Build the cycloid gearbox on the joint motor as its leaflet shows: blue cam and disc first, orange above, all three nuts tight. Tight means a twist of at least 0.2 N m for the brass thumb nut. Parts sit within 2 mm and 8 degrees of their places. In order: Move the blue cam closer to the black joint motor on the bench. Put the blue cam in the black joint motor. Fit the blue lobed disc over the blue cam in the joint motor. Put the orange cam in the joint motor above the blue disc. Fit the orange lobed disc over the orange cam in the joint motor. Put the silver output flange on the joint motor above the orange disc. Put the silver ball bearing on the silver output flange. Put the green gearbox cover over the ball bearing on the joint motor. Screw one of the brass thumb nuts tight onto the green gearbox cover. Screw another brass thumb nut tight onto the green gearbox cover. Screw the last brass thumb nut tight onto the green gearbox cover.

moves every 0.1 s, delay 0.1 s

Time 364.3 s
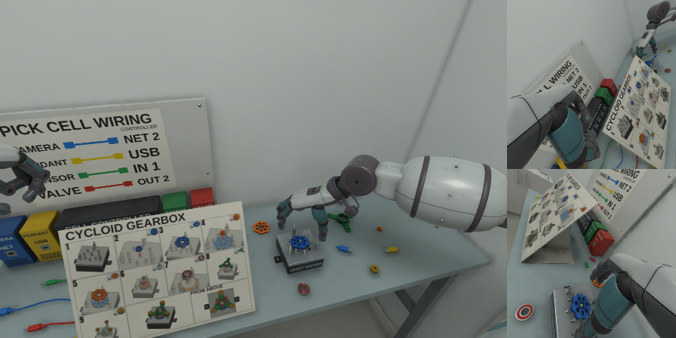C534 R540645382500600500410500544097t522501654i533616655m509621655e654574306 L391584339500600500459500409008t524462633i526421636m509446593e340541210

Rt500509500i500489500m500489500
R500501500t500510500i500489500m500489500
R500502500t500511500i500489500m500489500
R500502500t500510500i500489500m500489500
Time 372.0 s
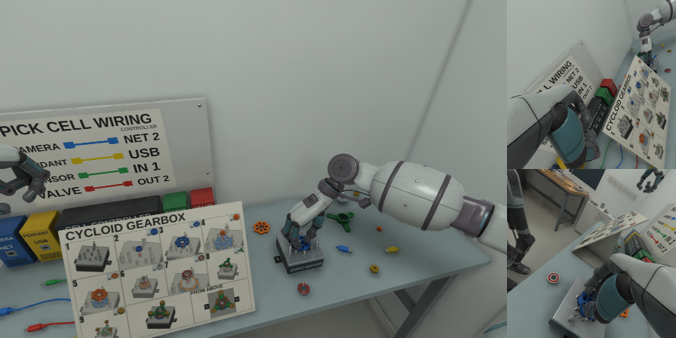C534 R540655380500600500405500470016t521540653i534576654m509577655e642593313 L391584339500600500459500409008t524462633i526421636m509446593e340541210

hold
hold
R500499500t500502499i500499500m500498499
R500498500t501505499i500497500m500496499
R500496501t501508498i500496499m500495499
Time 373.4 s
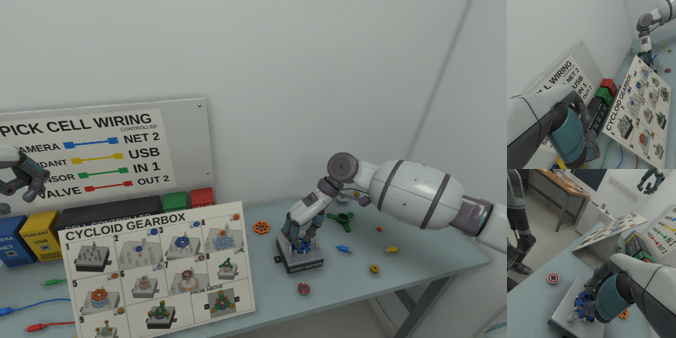C534 R540654380500600500405500470014t521541653i533575655m509575655e642593313 L391584339500600500459500409008t524462633i526421636m509446593e340541210

R500485500500511500500
R500486499500518500500
R501487499500521500500
R500488500500521501500
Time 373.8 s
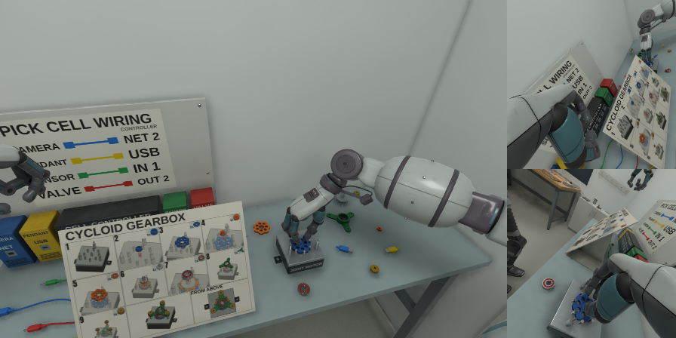C534 R540648379500600500401500488014t521541653i533575655m509575655e648586310 L391584339500600500459500409008t524462633i526421636m509446593e340541210

R500491500500517501500
R500493500500513501500
R500496500501507500500
R500498500
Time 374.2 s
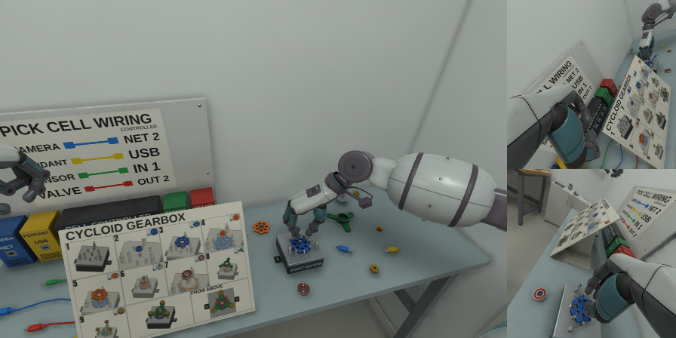C534 R540644380500600500400500510014t521541653i533575655m509575655e651580308 L391584339500600500459500409008t524462633i526421636m509446593e340541210

R500500500
R500500500500500501500
hold
hold
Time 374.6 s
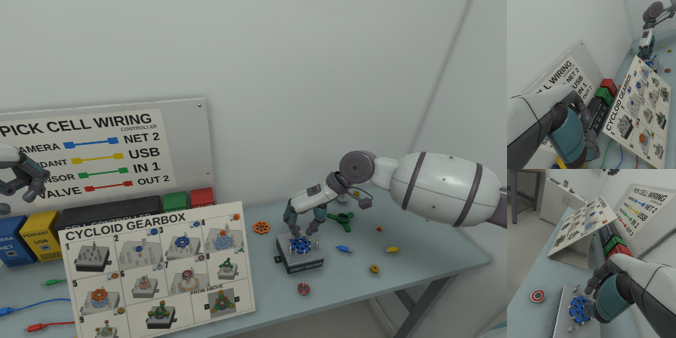C534 R540644379499600500401499511014t521541653i533575655m509575655e652579307 L391584339500600500459500409008t524462633i526421636m509446593e340541210

hold
Rt500497501i500504501m500499499
Rt500484503i499520504m499488488
Rt500466503i496536503m499478466
Rt501458500i493543499m499482455
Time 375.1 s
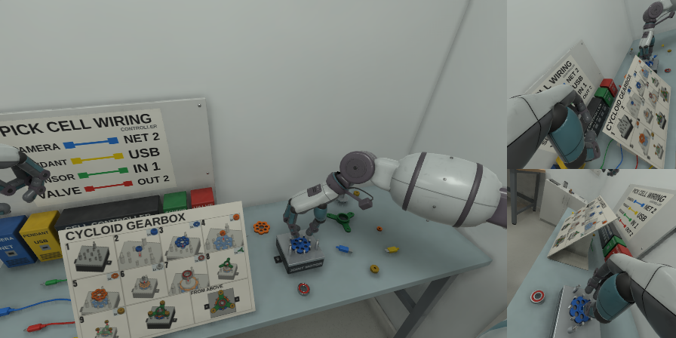C534 R540644379499600500401499511025t521532655i533588658m508567647e652579307 L391584339500600500459500409008t524462633i526421636m509446593e340541210

Rt501461496i490535494m501493458
Rm501499475
Rt500488497i495508497m501499488
Rm500500493
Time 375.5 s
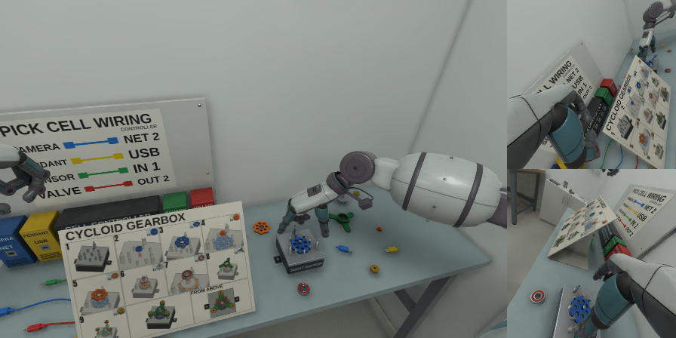C534 R540644379499600500401499511082t522489653i523629653m508554599e652579307 L391584339500600500459500409008t524462633i526421636m509446593e340541210

hold
hold
hold
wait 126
R502500501i500497501
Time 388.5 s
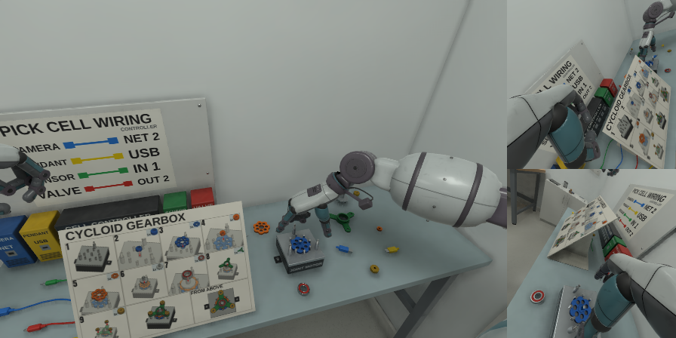C534 R540644379499600500401499511085t522487652i522629653m508554593e652579307 L391584339500600500459500409008t524462633i526421636m509446593e340541210

R512499505500502499500t500503501i500490502
R524498511500505499500t500507501i500487501
R541502520500509500500t500510501i500487501
R553510526500511500500t500511500i500489500
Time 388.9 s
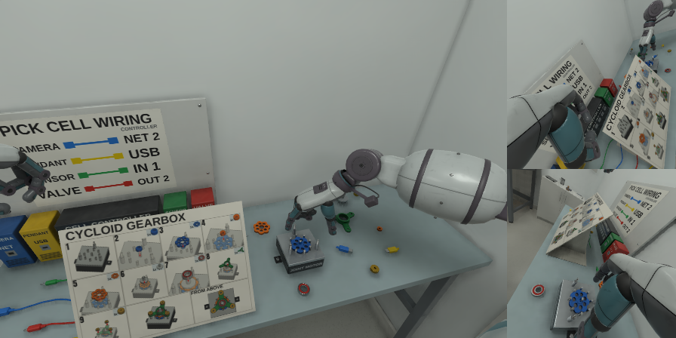C534 R549644384500600500401500517071t522493653i522616654m508554593e655572305 L391584339500600500459500409008t524462633i526421636m509446593e340541210

R560514528500512500500t499510500i499489500
R561515527500513500500t500510500i500489496
R560514528500513500500t500510500i501489490
R559514528501513500500t500510498i502490485
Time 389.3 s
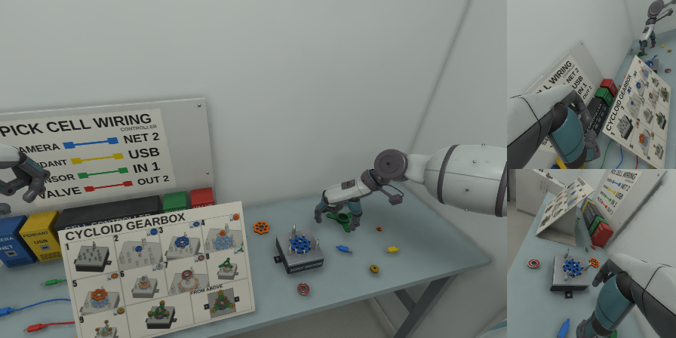C534 R574650395499600500406499534051t522506653i522600650m508554593e659559302 L391584339500600500459500409008t524462633i526421636m509446593e340541210

R558516528501513499500t500511493i502491485
R558517529500513499500t502511485i502491490
R559518528500513499500t503511482i502491496
R559518527500513499500t501508487i501491499
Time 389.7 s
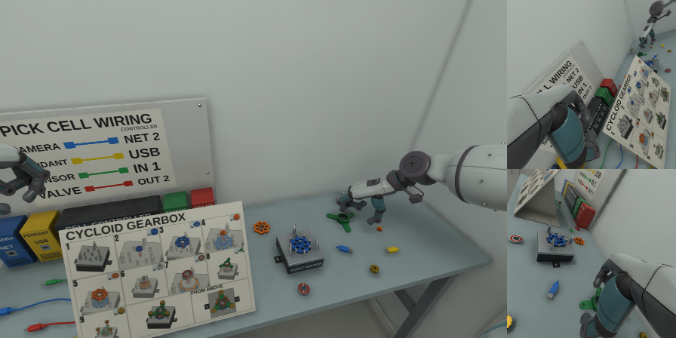C534 R598657407499600499414500551030t524521640i525588635m508554593e659557302 L391584339500600500459500409008t524462633i526421636m509446593e340541210

R552514524501511499500t500508494i501495500
R541510520501509499500t500509498i501497500
R530507515501507499500t500508499i500499500
R522506511500506499500t500497501i500497499m500500499
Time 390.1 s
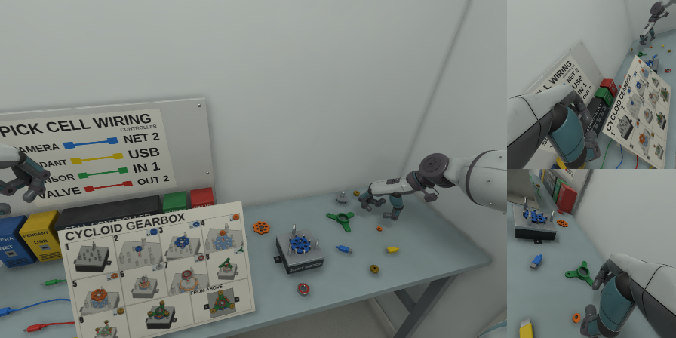C534 R616661415499600500422499562017t524531633i526583635m508554593e659562301 L391584339500600500459500409008t524462633i526421636m509446593e340541210

R514505507t501502498i501492497m500500497
R509503505500502499500t501500500i499500500m501500500
R504502503t500504499i499502501m500500501
Rt499503501i499504502
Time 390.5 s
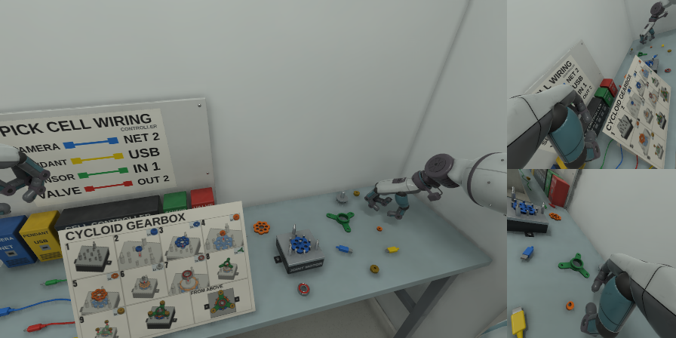C534 R620663418500600500424500565015t525532633i526581635m509554592e658565302 L391584339500600500459500409008t524462633i526421636m509446593e340541210

hold
Rt500501500
R500501499500501500500
R498507493500504500500
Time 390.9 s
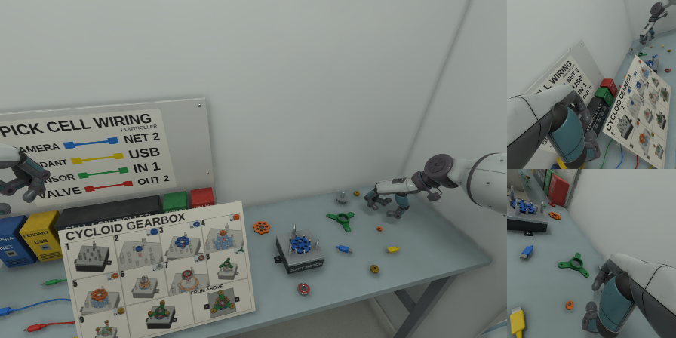C534 R620663418500600500424500565014t524534633i526582636m508554593e658565302 L391584339500600500459500409008t524462633i526421636m509446593e340541210

R497513486500507500500
R497518483500509500500
R498518485501510500500
R499518489500507500500
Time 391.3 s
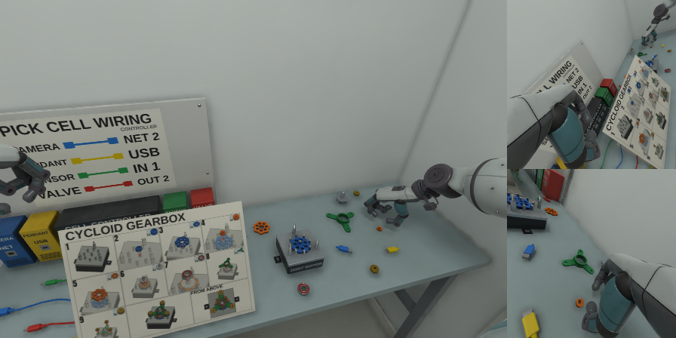C534 R619669412500600500432500574014t524534633i526582636m508554593e660557301 L391584339500600500459500409008t524462633i526421636m509446593e340541210

R499514494500504500500
R499511498
R500508500
R500505500
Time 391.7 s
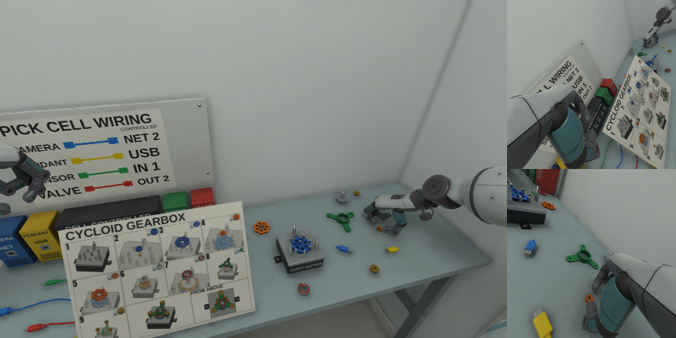C534 R619674410500600500435500576014t524534633i526582636m508554593e660559300 L391584339500600500459500409008t524462633i526421636m509446593e340541210

R500503500
hold
hold
hold
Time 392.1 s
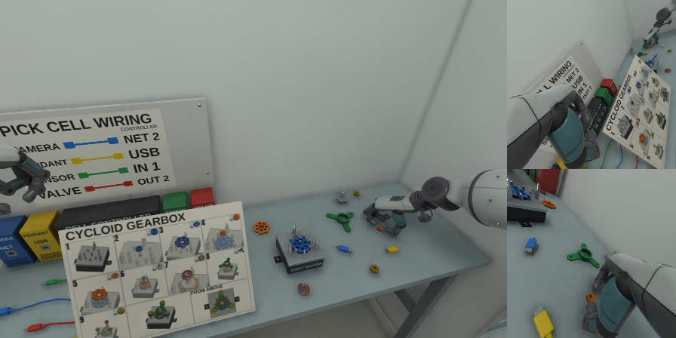C534 R619675410500600500435500576014t524534633i526582636m508554593e660560300 L391584339500600500459500409008t524462633i526421636m509446593e340541210

Rt500501500i500498500
Rt500505500i501495500
Ri501495500
Ri501494500
Ri500495500
Rt500501500i500495500
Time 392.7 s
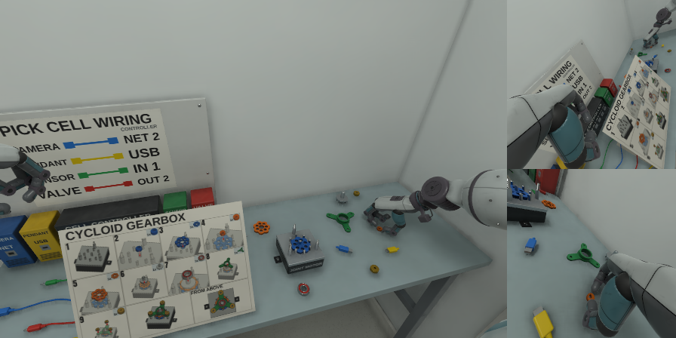C534 R619675410500600500435500576006t524539633i527576636m508554593e660560300 L391584339500600500459500409008t524462633i526421636m509446593e340541210

Rt500502500i501494500
Rt500503500i501494500
Rt500504500i501494500
Rt500501499i500498498
